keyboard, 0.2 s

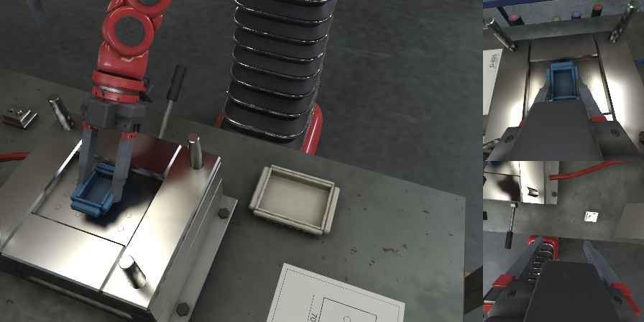R -353 372 552, 0 100 0, -94 0 33, 80. L -210 509 306, -23 71 -67, -95 0 33, 44. Camera 670, 1 82 58, 100 -1 0

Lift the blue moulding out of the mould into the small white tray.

L> r11 w2 x6
